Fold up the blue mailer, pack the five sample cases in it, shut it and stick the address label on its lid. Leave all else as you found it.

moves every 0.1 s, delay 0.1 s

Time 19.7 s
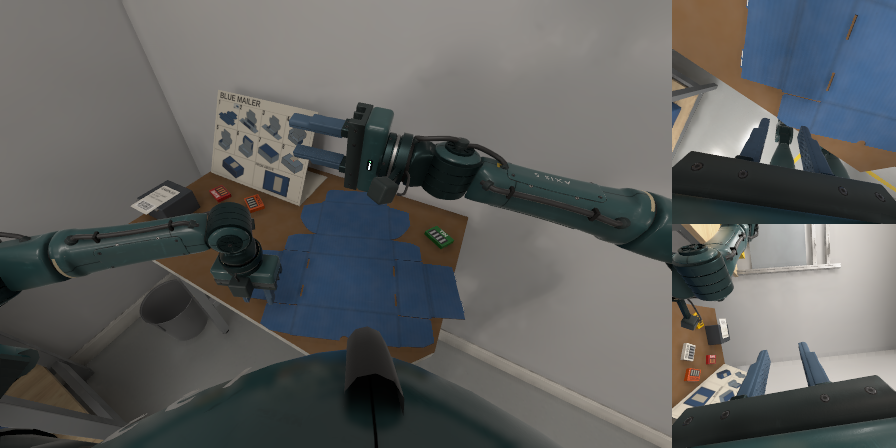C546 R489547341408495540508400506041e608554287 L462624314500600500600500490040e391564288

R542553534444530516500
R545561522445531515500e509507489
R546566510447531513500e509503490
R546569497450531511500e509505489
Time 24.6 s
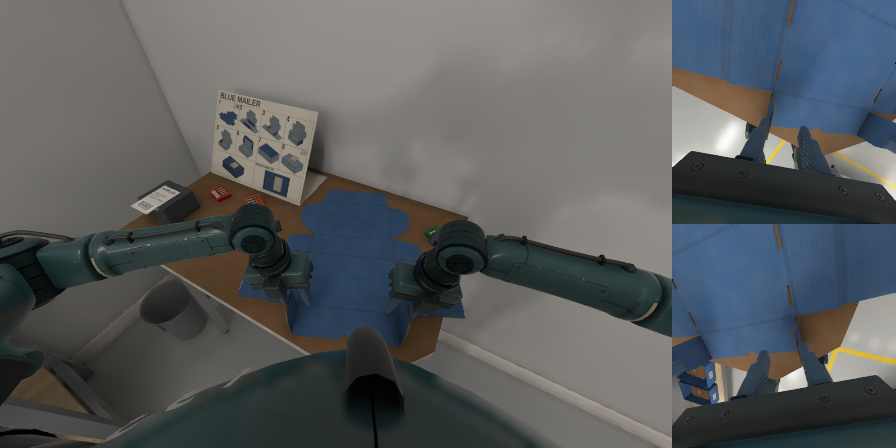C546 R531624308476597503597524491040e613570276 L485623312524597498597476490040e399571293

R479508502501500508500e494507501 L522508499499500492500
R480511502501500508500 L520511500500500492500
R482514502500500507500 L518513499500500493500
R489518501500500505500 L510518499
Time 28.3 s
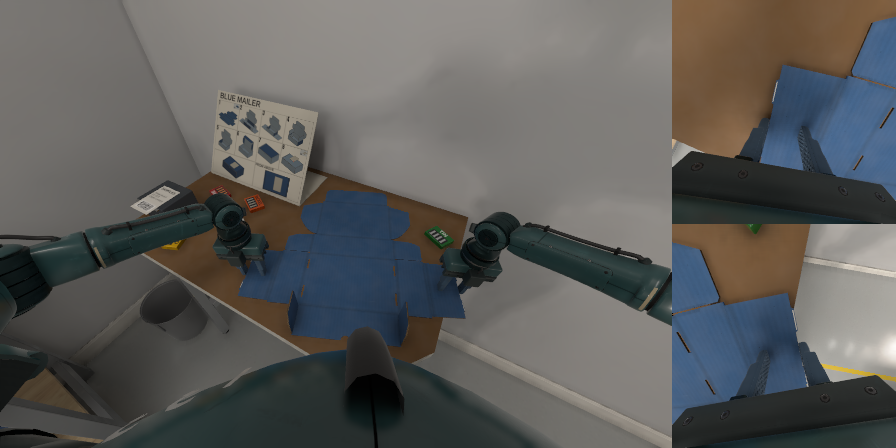C546 R573643331492600500599508491041e618567271 L449642343508600500599492491041e394569289

R492480501 L508480499
R488479501 L512479499e500491505
R489480501 L511480499
R487482501 L513482499
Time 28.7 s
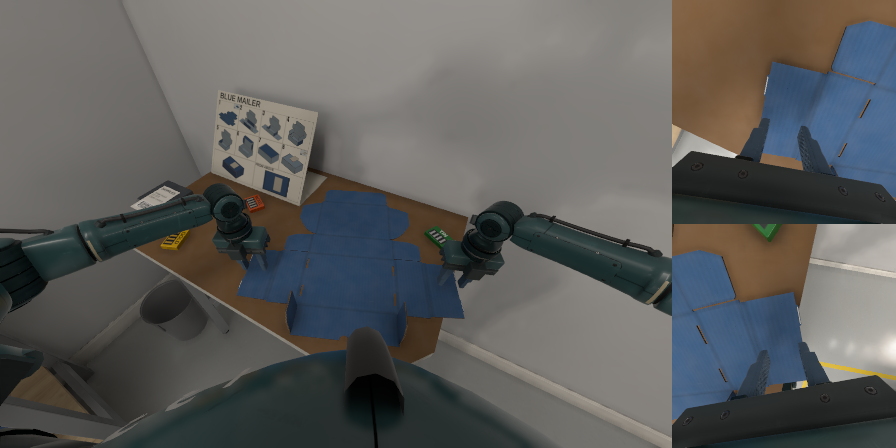C546 R569635332491600501599509491041e618564272 L452634342508600500599492491040e394566291

R485484501 L515484499
R483486502 L517486499
R481488502 L519489499
R480491502 L521492499
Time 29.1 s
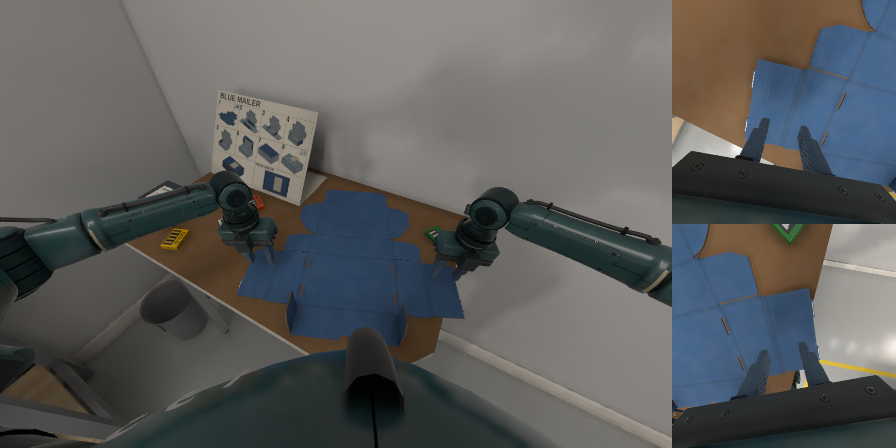C546 R562628332491600501599509491041e616564276 L459627342508600500599491491040e397565294

R481492505 L521492501
R486485516e489493516 L517484512
R491478529 L514478527
R489485546500500501500 L520485544500500499500
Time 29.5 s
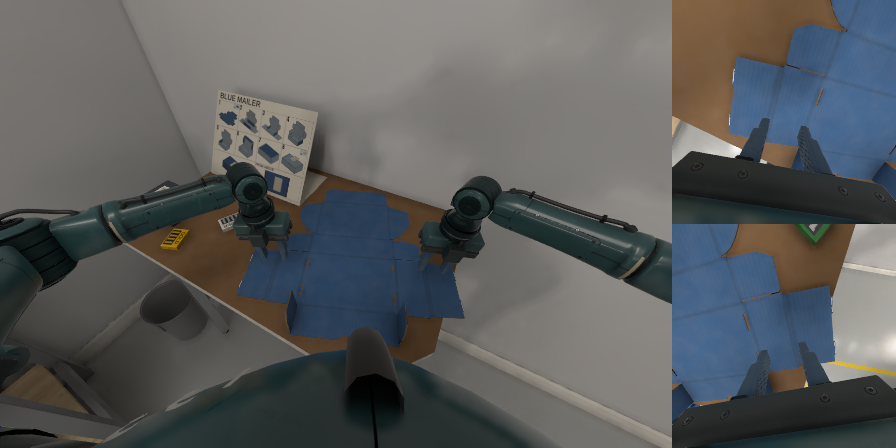C546 R556622337491600501599509491041e611561283 L467621345508600500599492491040e404564300

R486498557 L525499552e546495527
R500512550500500501500 L509513548500500499500
R517519534 L489519537
R517516517 L486515520
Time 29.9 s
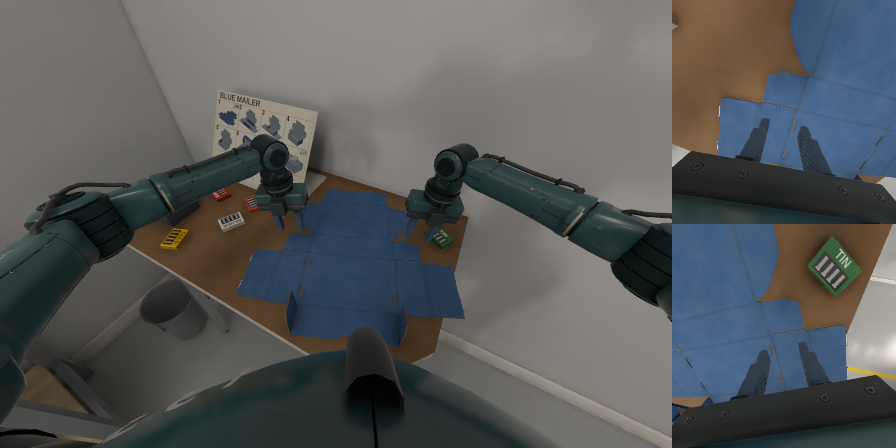C546 R554623357490599500599510491041e597561292 L472622365509600499599490491040e419563307

R507508506 L494507507
R502503501501500500500
L499502500500500500500
hold
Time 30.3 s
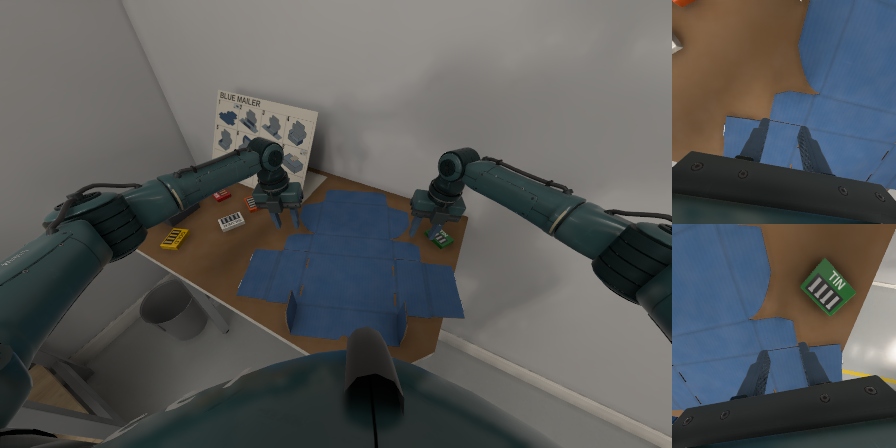C546 R557626361489599501599511491041e596562293 L470625368510600499599490491040e420564308

hold
R514505478 L480504482
R529509456 L461508464
R536510445500501500500e551501456 L452509456
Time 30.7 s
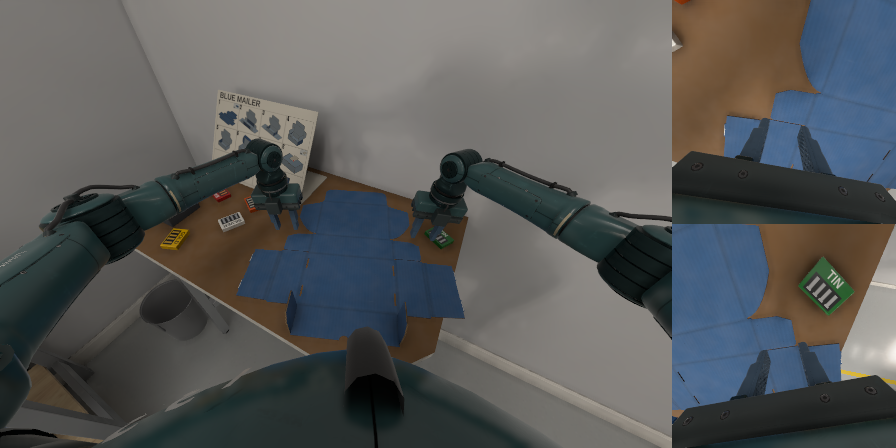C546 R561628354490599501599510491041e606564285 L464626363510600499599490491040e409565302

R534512447e544498456 L455512457500501500500
R526526456e530503463 L465526463
R515537466 L477537471
R506532481 L489533483
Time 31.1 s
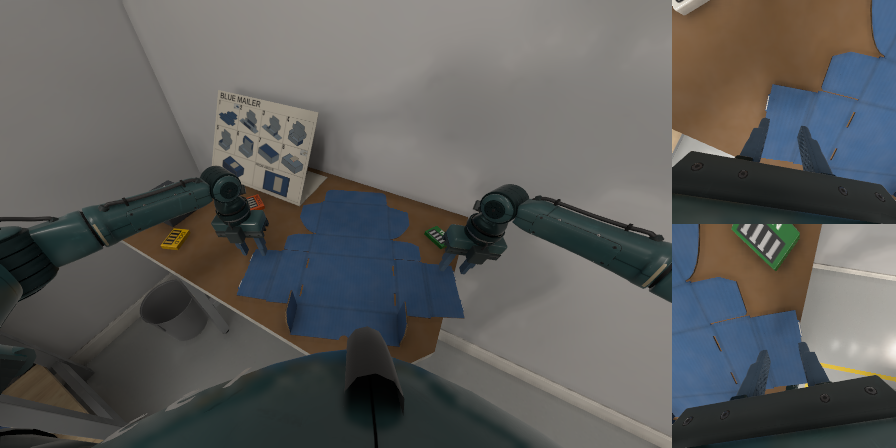C546 R573636335489599501599511491041e619565271 L448635347510600500599490491040e393567289

R502521494 L496521494
R499510500 L501510500
R497504500 L503504500
R494501501 L507501499
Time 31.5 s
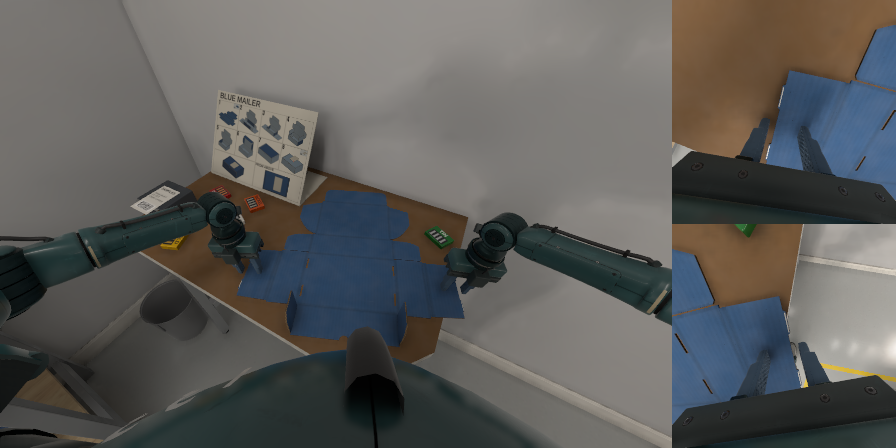C546 R574644331489599501599511491041e619567270 L446643344510600499599490491041e394569288

R491500501 L510501499
R494499501 L508500499
R498497501 L505498499
R497495501 L505495499
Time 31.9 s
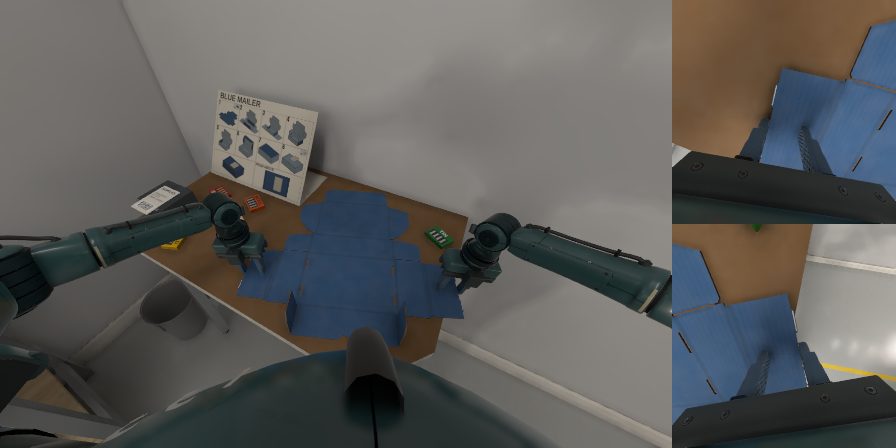C546 R572644331490599501599510490041e618568271 L448643344509600499599491491041e394570289

R496491500 L505491500
R494486500 L507485500e498492503
R492482501 L509482500
R492487501 L508487499
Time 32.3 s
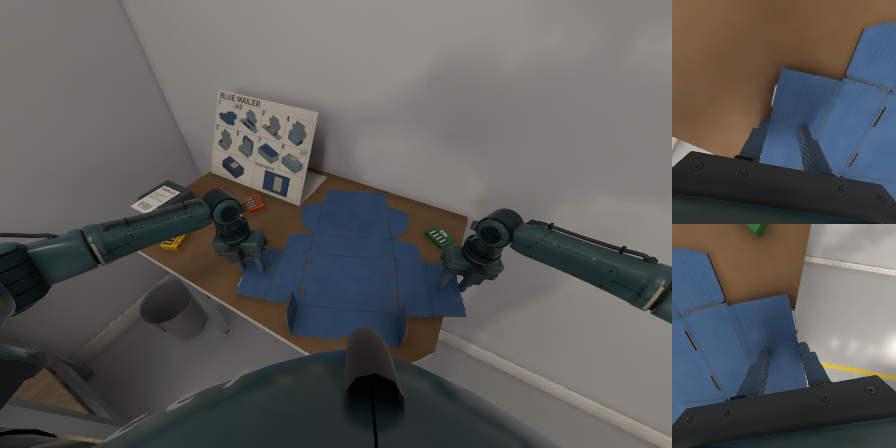C546 R572640331491600501599509490042e619566271 L449638344508600499599491491041e394567290

R493495501
hold
hold
hold
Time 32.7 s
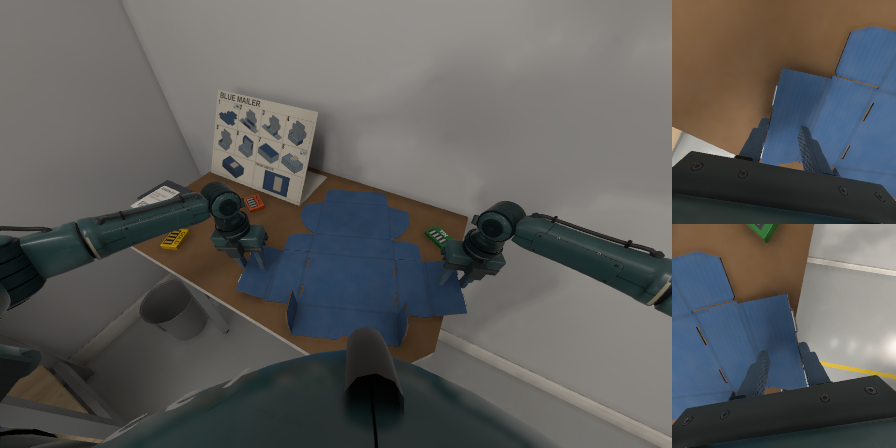C546 R571637332491600501599509490042e619566271 L450636344509600499599491491041e394566290

R491492501 L509492499
R486484501 L514484499
R481482502 L518482499
R480484502 L520484499
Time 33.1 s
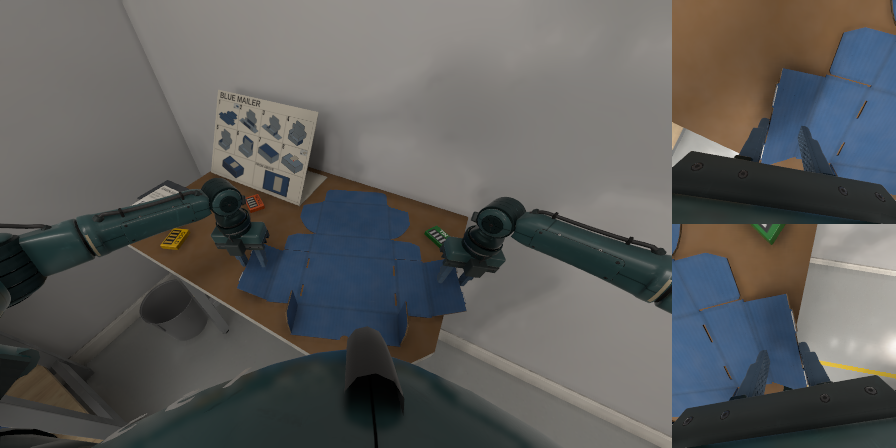C546 R569633332491600501599509490041e618564273 L452632344508600499599492491041e394565292

R478487502 L522487498
R479489502e494496510 L523489498
R477491502 L523491498
R479491504 L522491501
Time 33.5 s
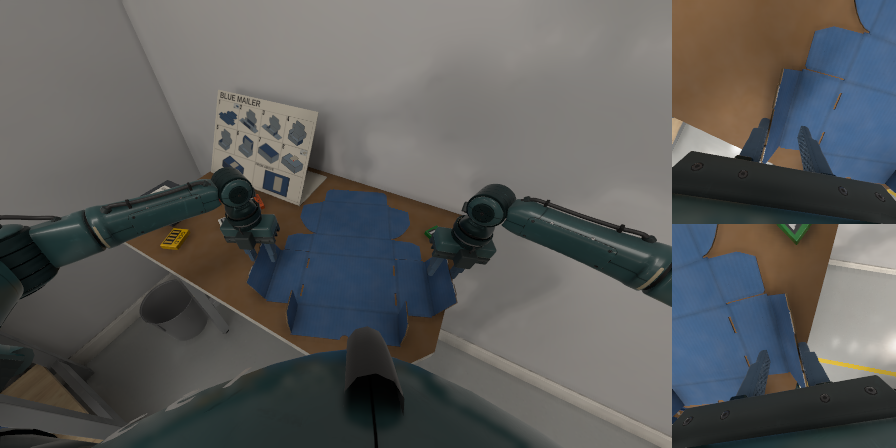C546 R560627333490599501599510490041e615563277 L461626343509600499599491491041e398565295

R485484516500500500500 L518484513
R491478530500500499500 L515478527500500500500
R488485547 L521485543
R486498557500500501500 L525498553
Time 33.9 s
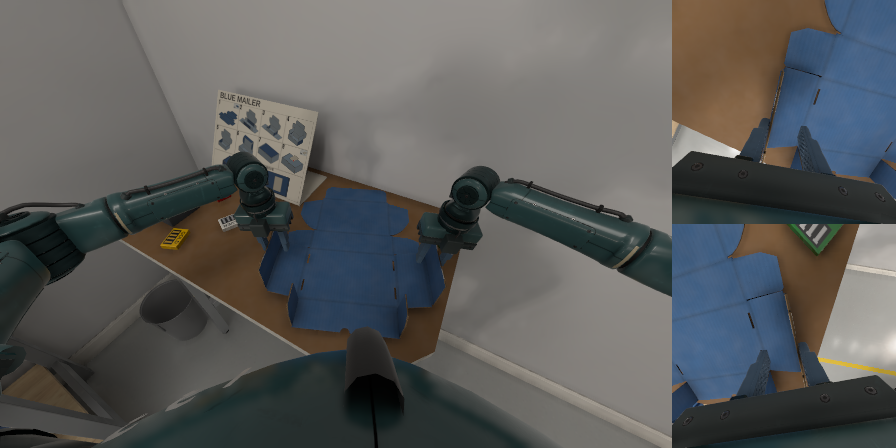C546 R554620342491600501599509490041e606561286 L468619350509600499599491491040e408563303

R500512550 L510511550
R517519536501500501500 L491520538501500499500
R517516519 L487516521
R506508507 L495507507e501498501
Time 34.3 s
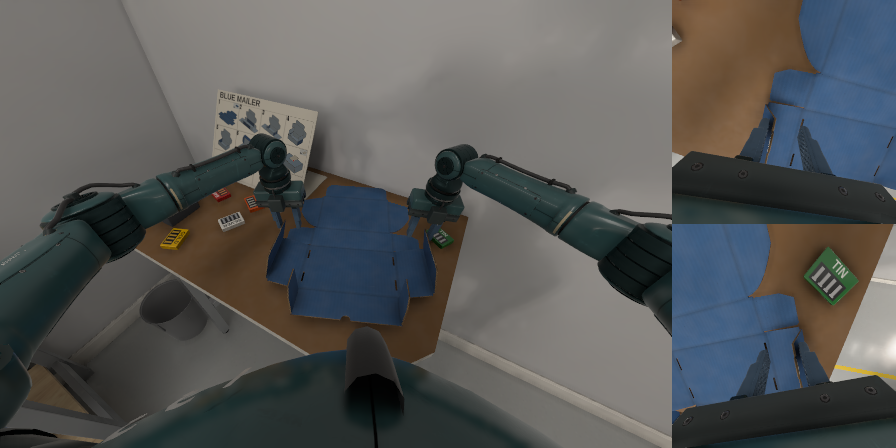C546 R556625360490599500599510490041e596562293 L470624368510600498599490491040e420564308

L500502502
hold
hold
R499499491 L499500490
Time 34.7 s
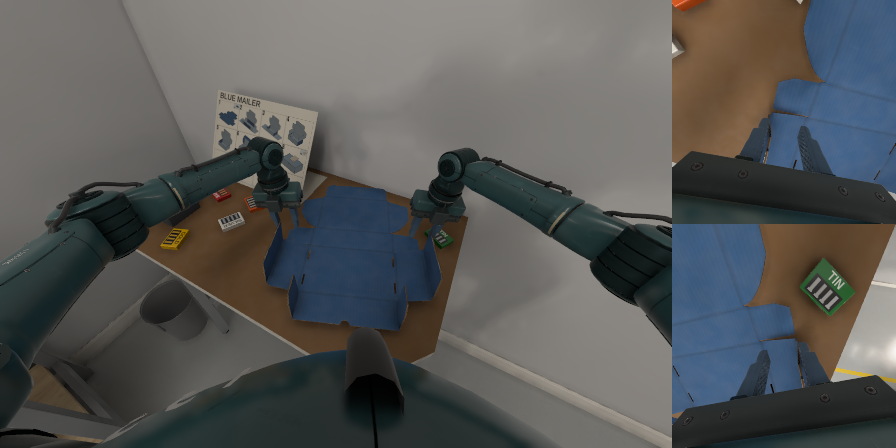C546 R556626361490599501599510490041e595563293 L470625369510600499599490490040e420563308

R498498480 L497499481
R499498474e522498486 L496498475
R500499474 L495498475
R508501482 L488501484
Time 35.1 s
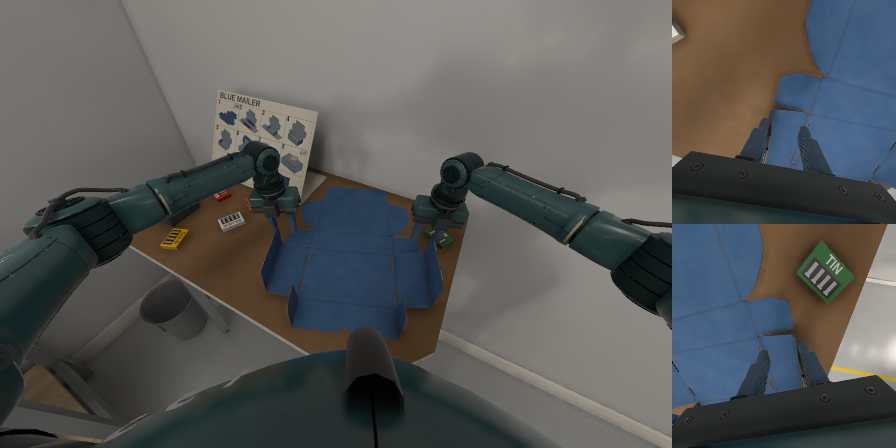C546 R556626352490599501599510490041e604562288 L469624361510600500599490490040e411564304

R517503491 L480503495
R526504497 L474504502
R527503501 L474503506
R513496513 L491495515
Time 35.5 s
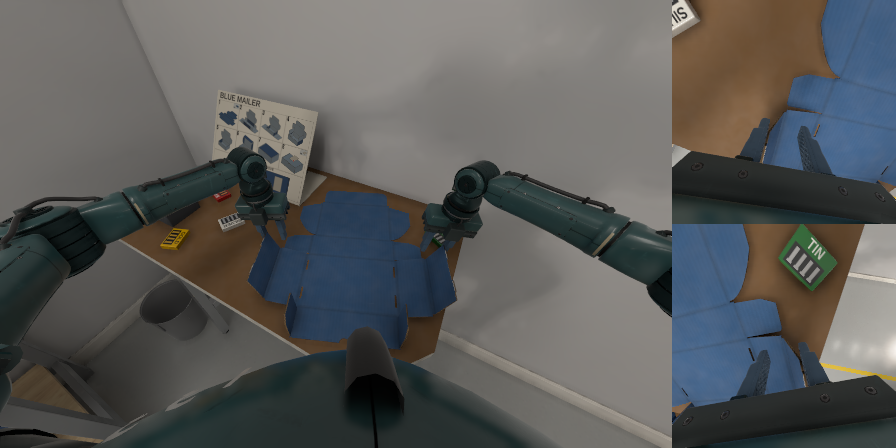C546 R564627349490599501599511490041e609563283 L460626359510599499599490490040e406564301

R493489526 L512489524
R476493530 L529494524
R470503524 L534503518
R479505513 L523505509
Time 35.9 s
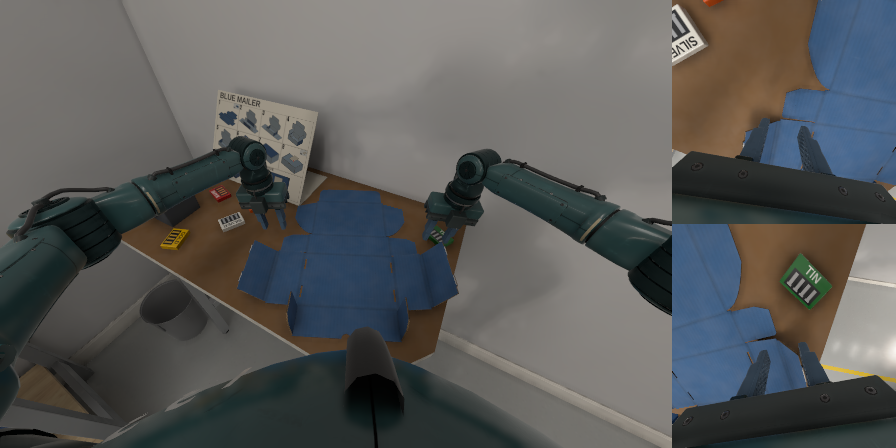C546 R560625358489599501599511490041e598562292 L466623368510599499599490490040e418564307

R493503505 L508503503
hold
hold
hold
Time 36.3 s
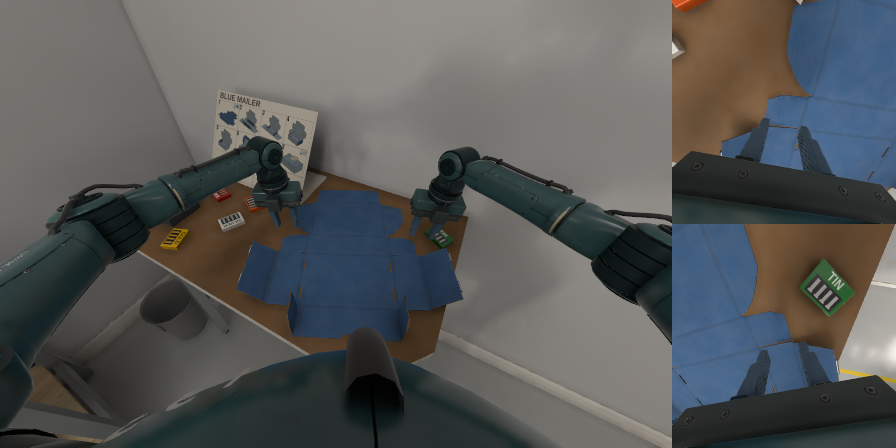C546 R556626361490599501599510490041e596562293 L470624369510600499599490490040e420564308

hold
L500500500
R499508502500499500500 L498508499500499500500
R498522506500497500500 L494521498500497500500
R497532509500496500500 L491532497500496500500e497510495
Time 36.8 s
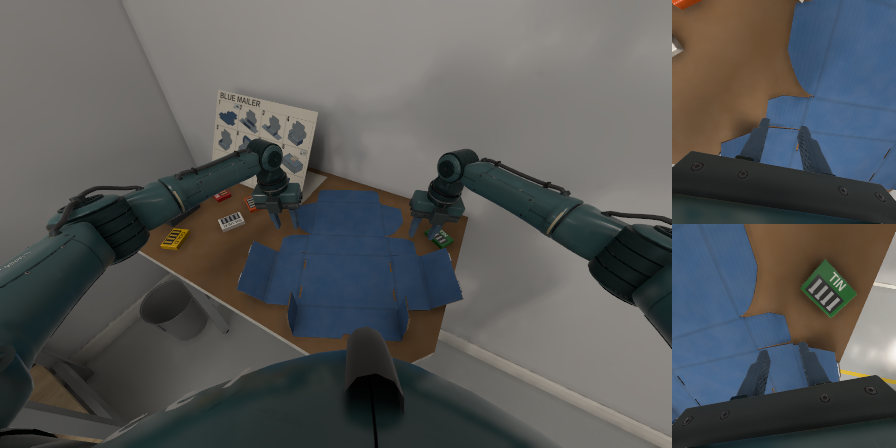C546 R556630362489599501599511492041e593564294 L469628369510600500599490492040e420566307

R497534510500496500500 L490535496500496500500
R498530507500497500500 L492530497500497500500
R498523503 L496523498
R498514501 L501514500
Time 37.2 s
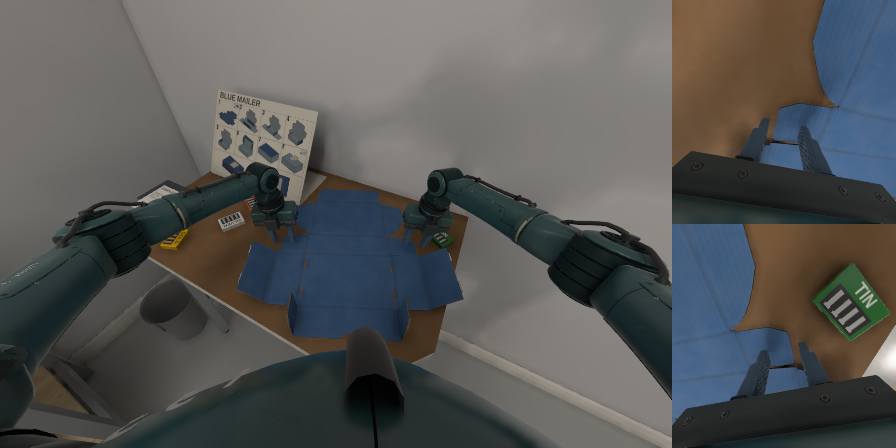C546 R555643365489599500599511497041e585569296 L466641368510599500599490497040e420570305

R498506501501500500500 L502506500
R496503501 L505502500
R491503501 L510502500
R489502501 L511502500
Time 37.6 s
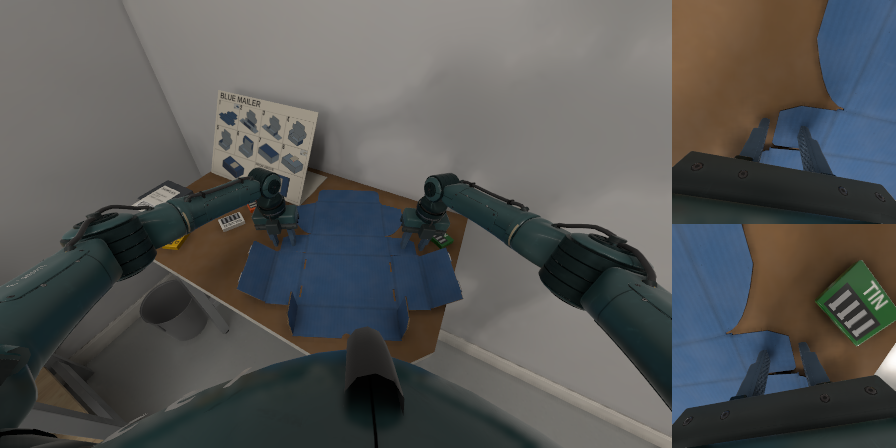C546 R554644365490600501599510496041e583570296 L467642368509600500600491497040e422571306

R491500500 L507500500
R495498500 L505497500
R498495500 L504494500
R495488500e504492502 L505488500
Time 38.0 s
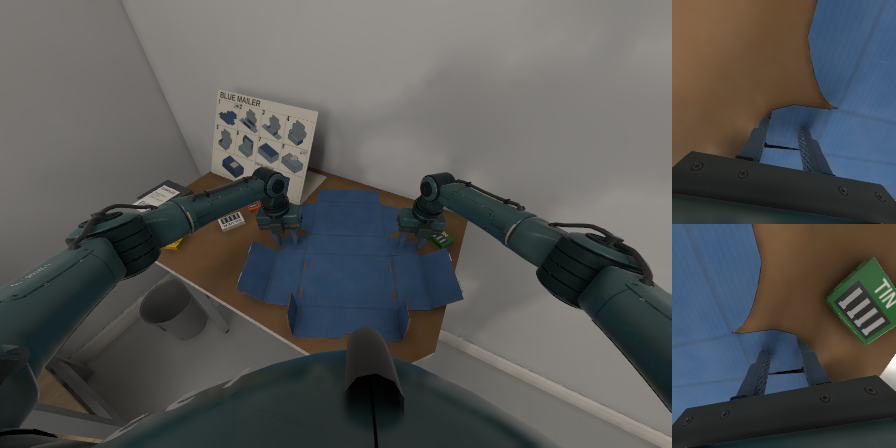C546 R552643365490600500599510497041e583569296 L468641368509600500600491497041e422571306

R492482500 L508482500
R489479501 L511479500
R486479500 L514479500
R483480501 L517481499
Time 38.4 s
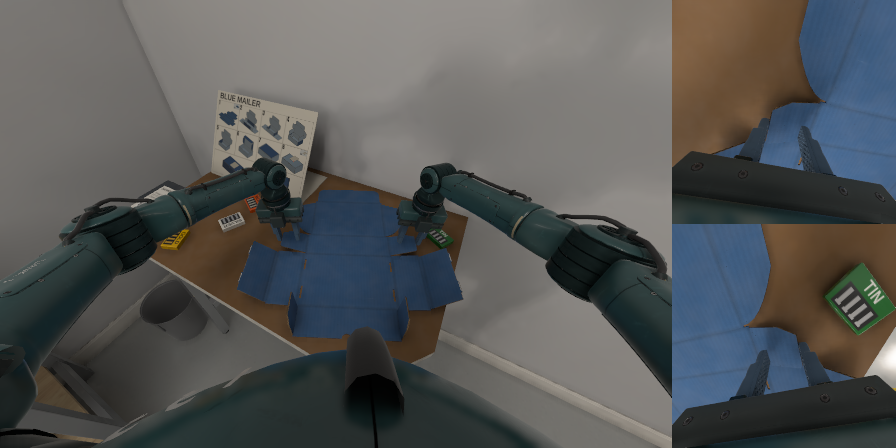C546 R550635365491600501599509496041e585565297 L470634368508600500600492497041e422568307

R481483501 L520483499500500497500
R479486501500499504500 L522486499500500495500
R478488501500500507500 L523488499500501493500
R477491501500500509500 L524491500499501492500
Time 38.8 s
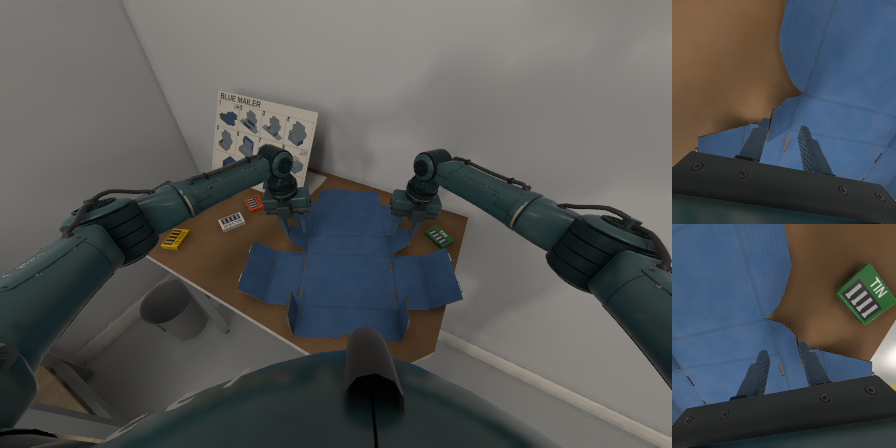C546 R543628366487599501599513496041e584563299 L477626368513599500599487497041e423566309

R476493501500500509500 L525494500499500491500
R476496501500499509500 L524497500500500491500
R476499501500500508500 L523501500500500492500
R477503501500500508500 L524504500500500492500e507503501
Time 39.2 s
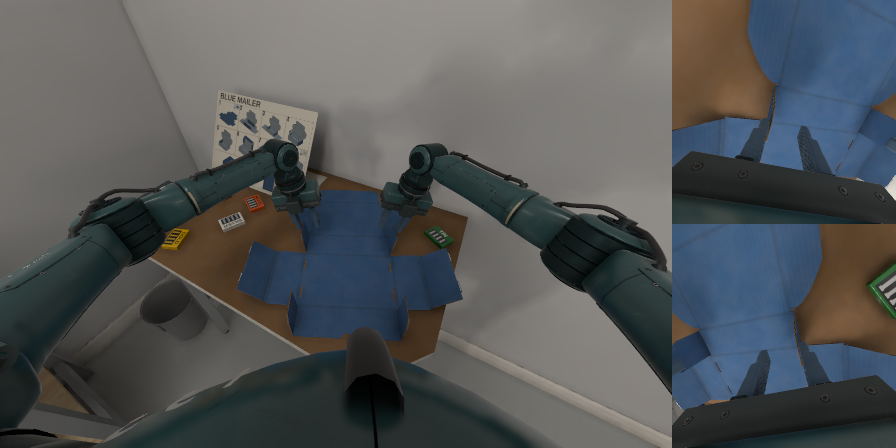C546 R532624366474597501597526497040e582564299 L489623367525597499597475497040e426567309

R478506501500500508500 L523507500500500492500
R479509501500500508500 L520510501500500492500
R480512501500500508500 L519513501500500492500
R486518501500500506500 L515516500500500494500
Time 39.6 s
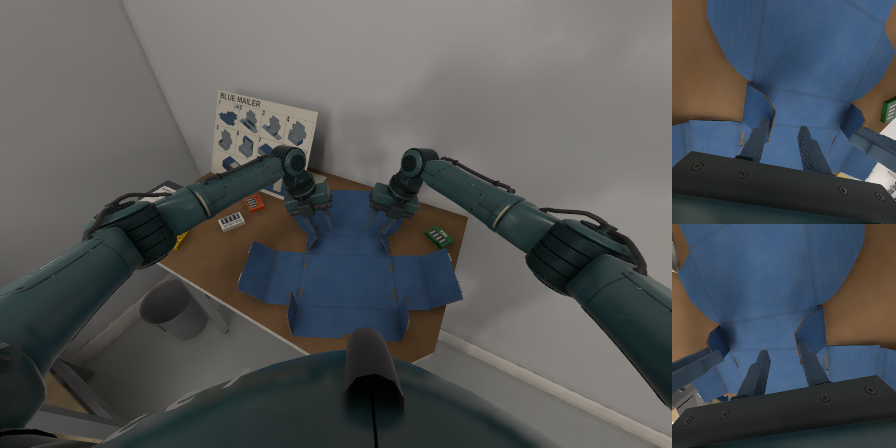C546 R524627366465594501594535497041e578567298 L496626367535594499594465497040e429569309

R493522500 L507522499
R500527500 L500527499
R502529501 L497530500
R503523500 L497523501
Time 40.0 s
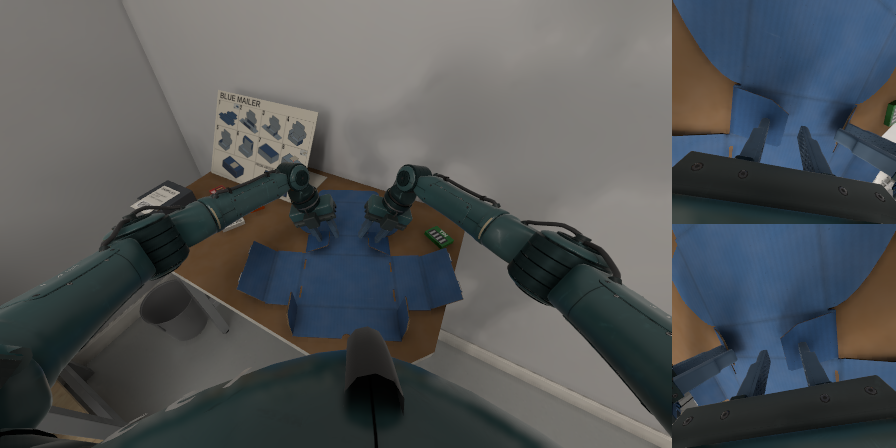C546 R523638366462593501593538497040e573572298 L498637367537593499593463497040e433574307

R502512500 L498511500
hold
hold
R506485500500501499500e516491501 L494485501499501501500
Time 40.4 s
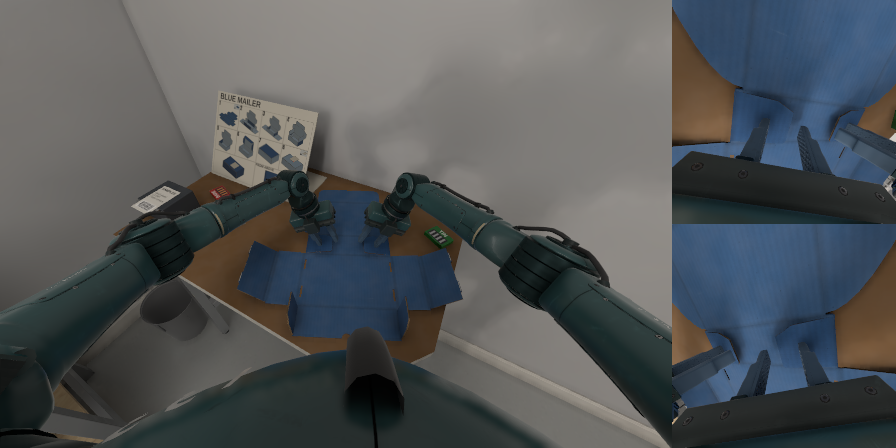C546 R523640366462593501592538497040e572573298 L498639367537593500593463497040e433575307

R512465498500500497524 L489465500500501503530
R516454491500498493500 L489456496503505505500
R517459483500494488500 L492465489505512506500
R515474475502485486500 L498481489508521502500e485490500
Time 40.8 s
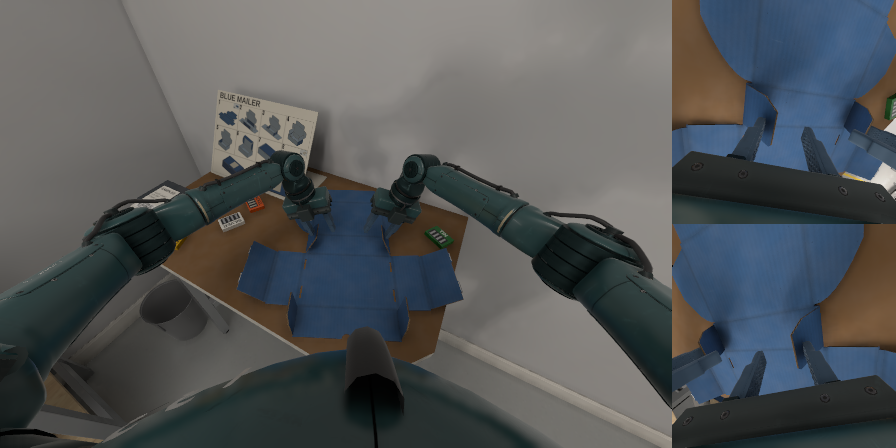C546 R529624363472596501596528501061e584565298 L493624365531595500594469487060e426569308

R512487468503476486500 L503495489511528497500e485498497
R510493462503471486500 L507501486512531494500
R510493458503470487500 L509503484512532494500
R509494456503469489500 L509503484512532494500
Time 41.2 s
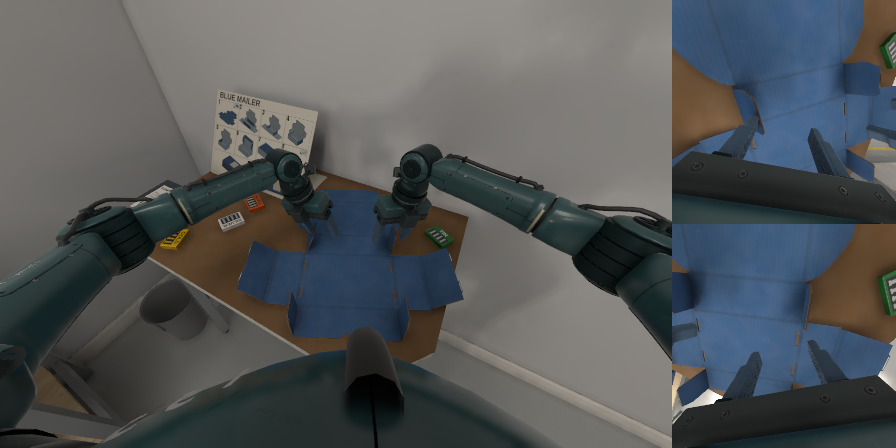C546 R535619345494600500589506544064e593561295 L496623358538592502573471438070e420570306

R507496456503468491500e521491491 L509505483512532494500
R504498458502468494500 L508505485512532494500
R502500459502468497500 L509508485512532494500
R501501458502467498500 L512516484514531492500
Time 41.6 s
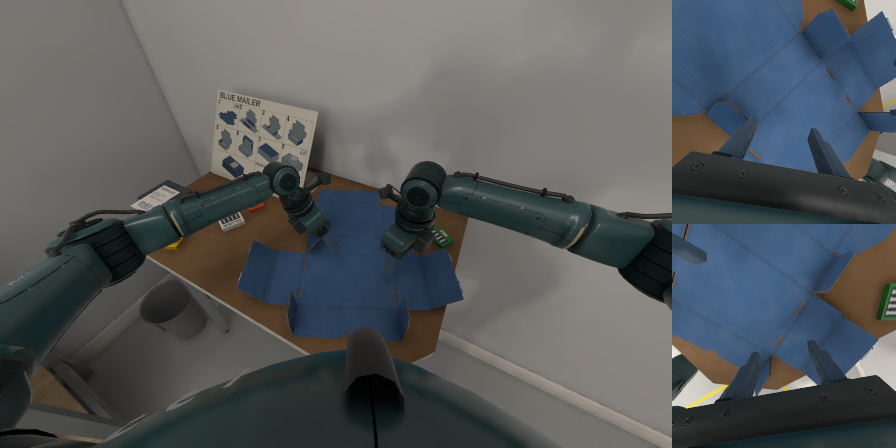C546 R536618329500600503564497577064e602559290 L500625352546589499539480410070e417573303

R501500458501467498500 L514526482515529491500
R501500459501467498500 L512529485515525491500
R501501460502468499500 L510527489513521493500
R500504457501475499500 L507526494507513496500e505510495
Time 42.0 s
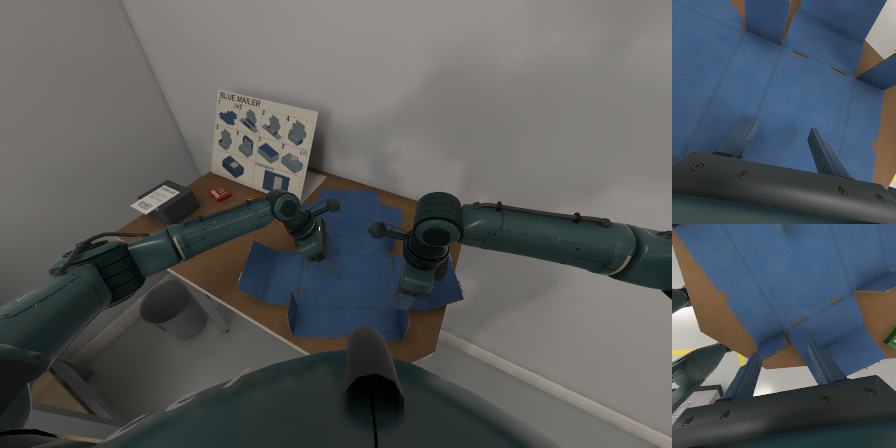C546 R537618311500600507520493598064e609558285 L505636346556583499501498400070e416580298

R499508453500483499500 L504524497
R498513447500491499500e506508491 L502514499
R498516446e503512492
R499513465 L501509498500500501500
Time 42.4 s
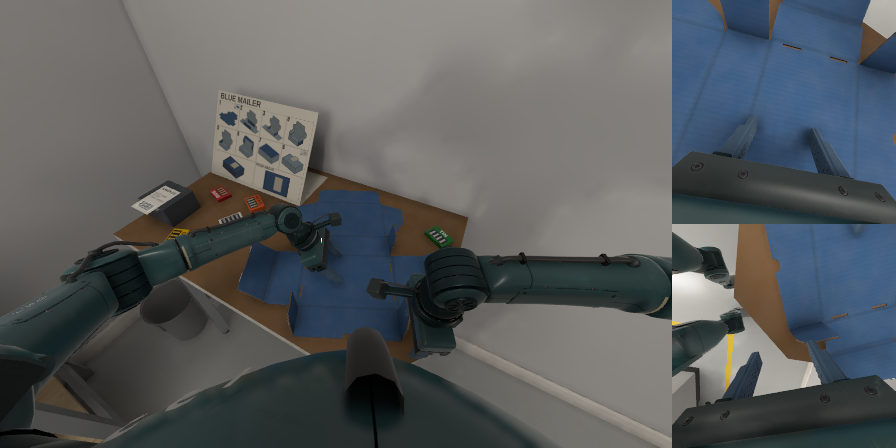C546 R537624289500600508503492600064e612562282 L506641346558582498496500400069e418582298

R500507488
R500502500
hold
hold
hold
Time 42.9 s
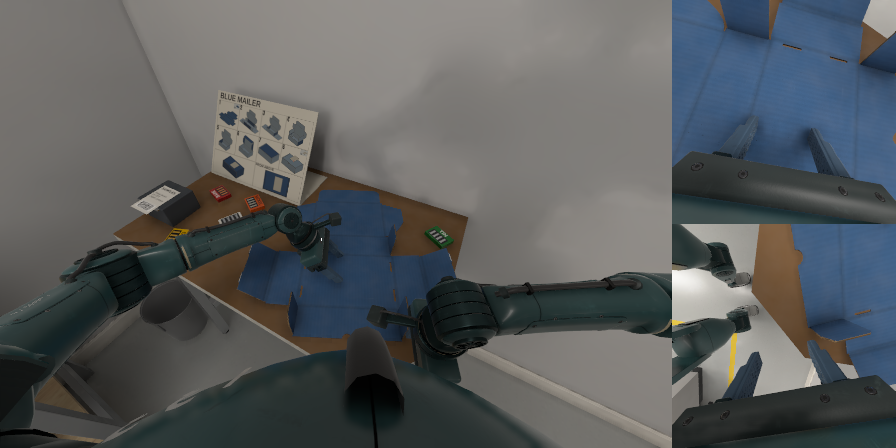C546 R537625286500600507504493600064e612563281 L506641346558582498496501400069e418582298

hold
R500500502
R501500502
R501500502
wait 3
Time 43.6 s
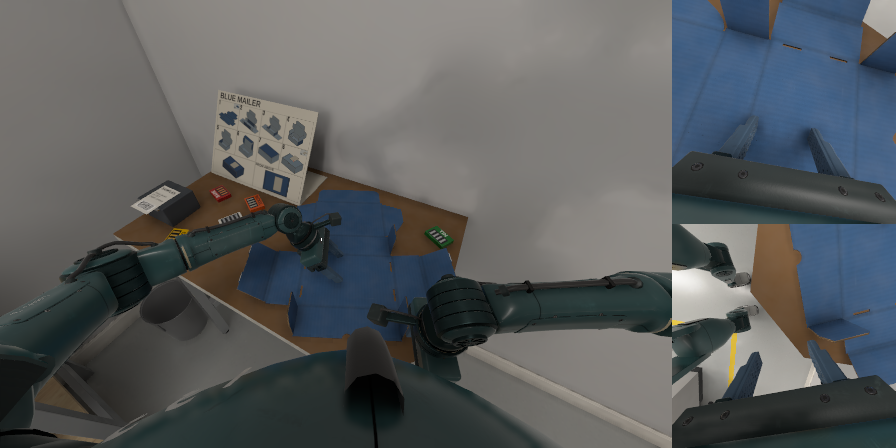C546 R537625286500600507504493600064e612563281 L506641346558582498496501400069e418582298

R502521505500499500500
R503539508500497500500
R503532508
R501513508
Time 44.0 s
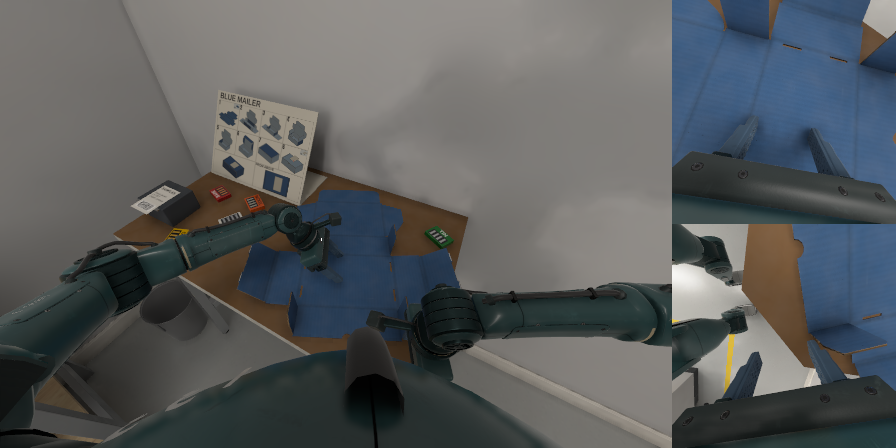C546 R537636289500600507501493600064e611567279 L506641346557582498496501400069e418582298

R500501509
R500496510
R501492512504500500500
R501489516509500500500
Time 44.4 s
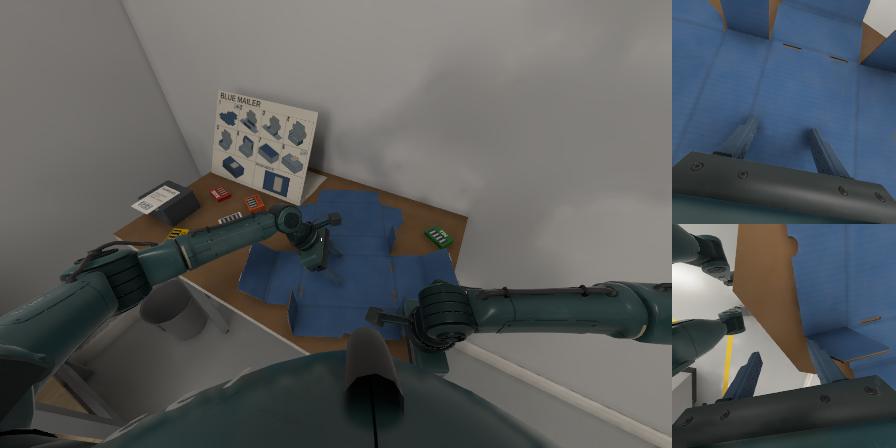C546 R537635292500600509501491600063e611567280 L506641346558582498496501400069e418582298

R501488520512501500500
R501489523512501500500
R501491524512500500500
R501494525512500500500
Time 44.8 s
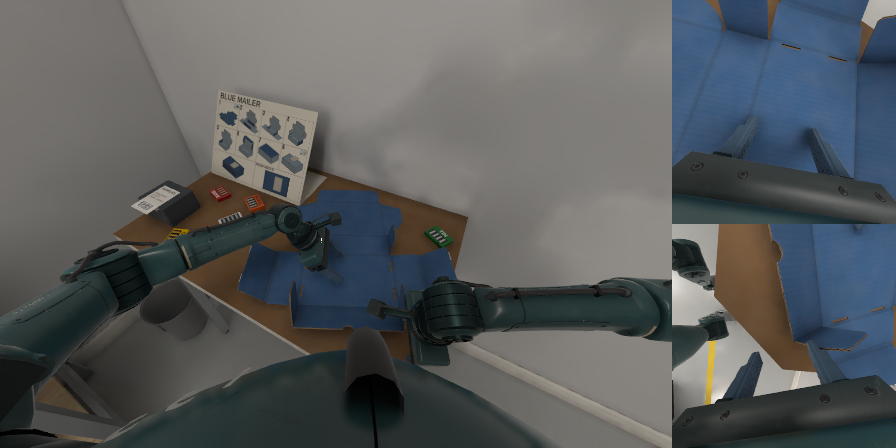C546 R537630299500597525501475597063e612565280 L506641346558582499496501400069e418582298

R501497526511500500500
R501499527511500500500
R501502527511500500500
R501503529511500500500e497499503
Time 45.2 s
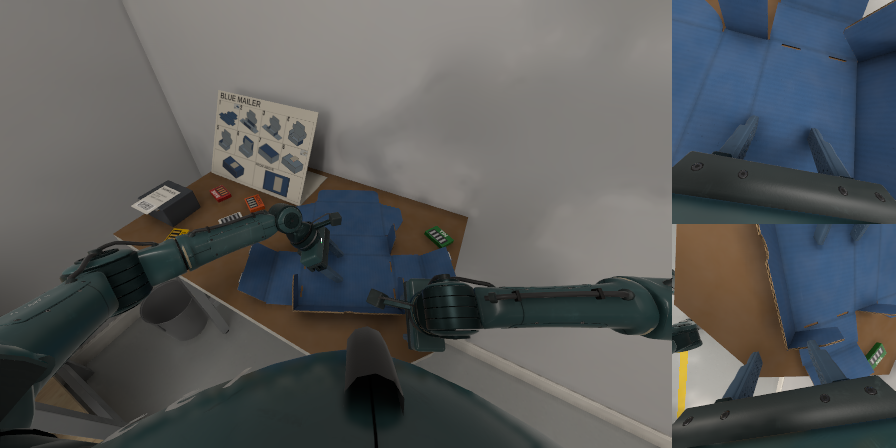C546 R538629309500592540501460592064e612565280 L506641346558582499496501400069e418582298

R499497537512500500500
R495491543510501500500
R479493532503501500500
R463499516494500500500
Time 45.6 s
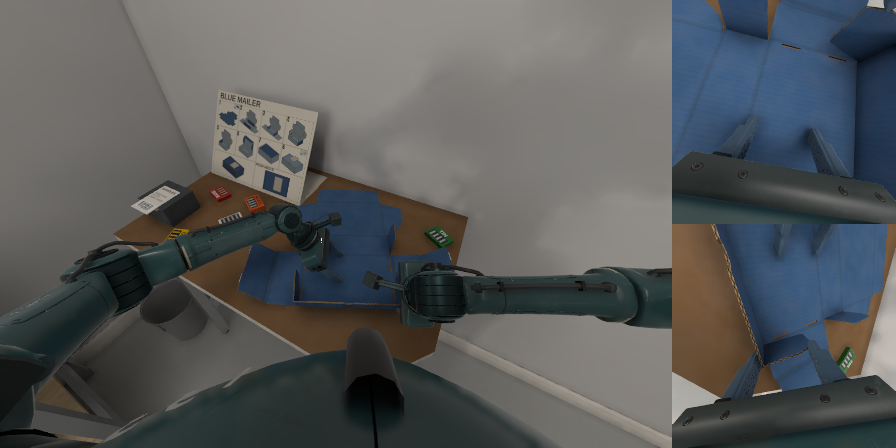C546 R534627323501586550501450586065e607565285 L506641346557582499496501400069e418582298

R455508506484499501500
R457516501475500501460
R467522499473500502460
R478525497475500502460
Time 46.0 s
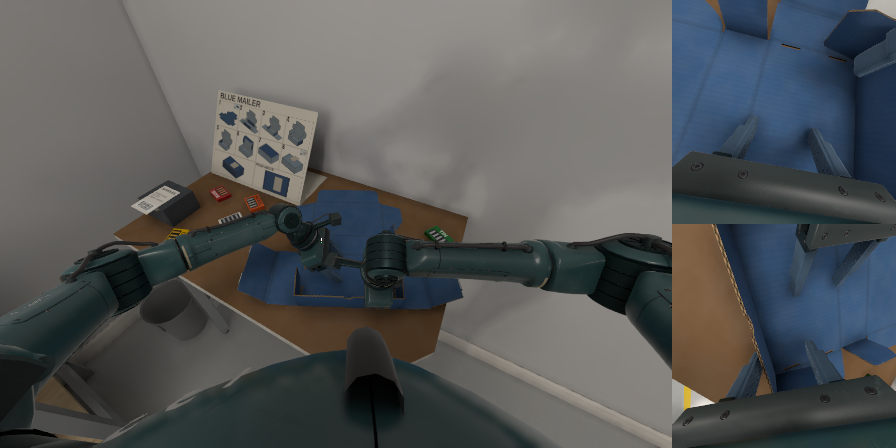C546 R518633323501598520501480598049e590568294 L506641346558582499496501400069e418582298

R489524496481500502460
R496521495488500502460 L499505499499500502500
R500513494495500501500 L493488504500500507500
R500508494 L486468511500500512518
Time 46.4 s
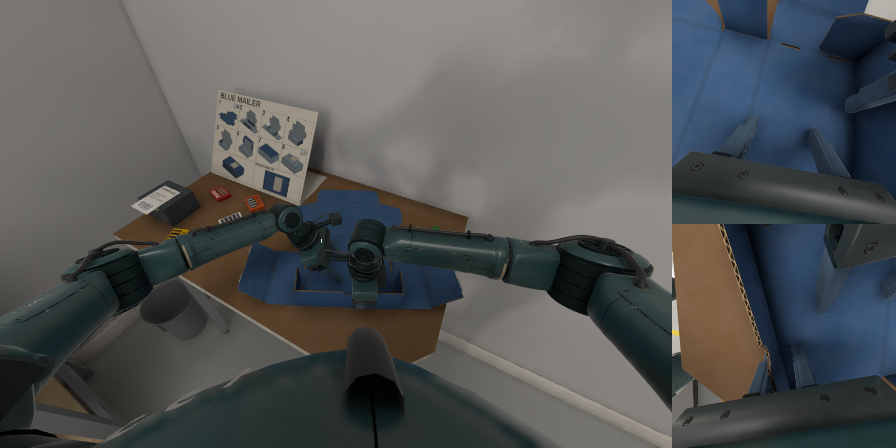C546 R514640320500600500501500600014e584571295 L505639346554584498496500400070e418580299

R501507497 L480455521501500516500
R500504499 L475459526501500520500
R500505500 L470467532501500524500
R500507500 L466476536500499527500
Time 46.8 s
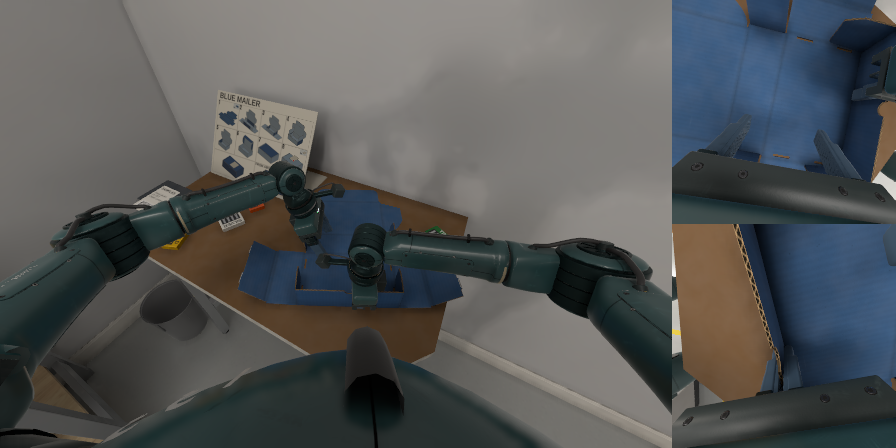C546 R515641319500600501501499600003e585572295 L494622357528596500496501400088e421567308

L464493535500499524500
L467508531500500519500
L478511519500500512500
L492506508
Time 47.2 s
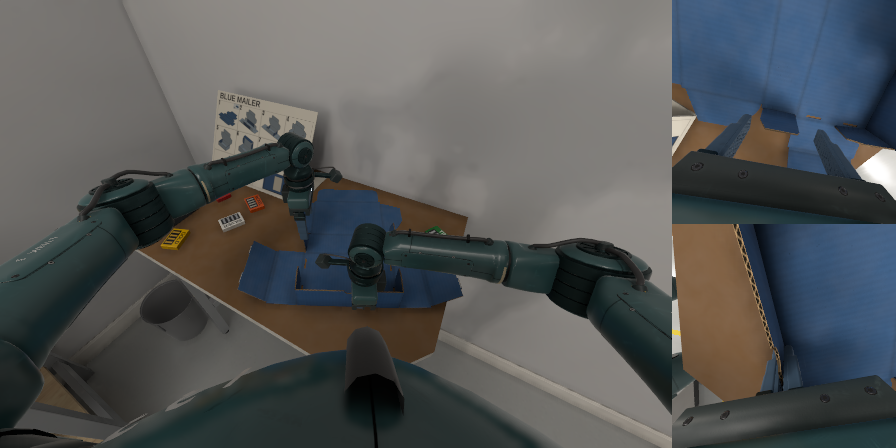C546 R515641319500600501501499600002e585572294 L481622369500600500496500400088e431560313

L499504502
hold
hold
hold
hold
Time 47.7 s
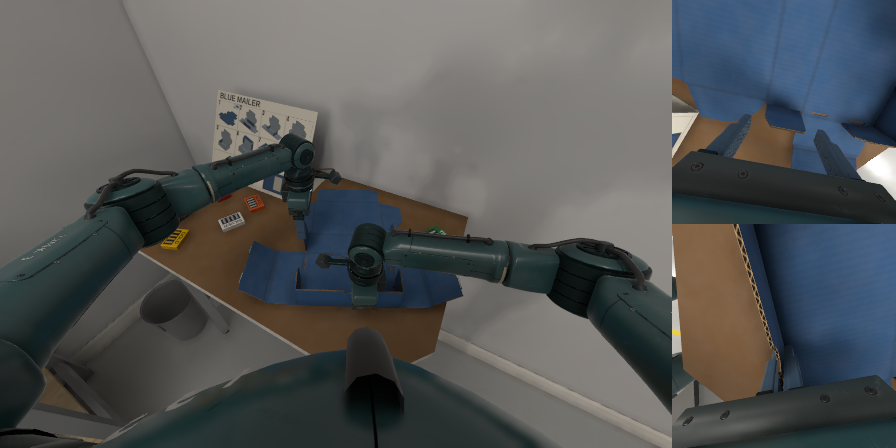C546 R515641320500600501501499600002e585572295 L481623369500600500497500400088e431561313

hold
hold
L500502501
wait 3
R500505501 L499524500500499500500e503507498
R500504502500500500500 L498544499e507516496
